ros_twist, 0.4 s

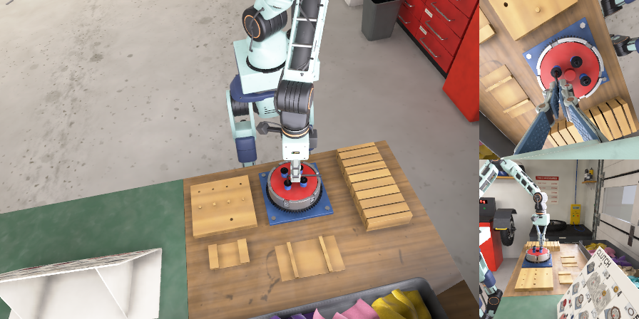R 488 -10 138, 0 0 -100, -98 21 0, 3. Base. Camera 1023 -134 903, -63 -2 -77, 13 98 -13

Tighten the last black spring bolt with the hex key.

twist: {linear: {x: 0.001, y: 0.000, z: 0.020}, angular: {x: -0.01, y: -0.01, z: -0.01}}
gripper: {position: 0.000}
cmd_vel: {linear: {x: 0.000, y: 0.000}, angular: {z: 0.000}}
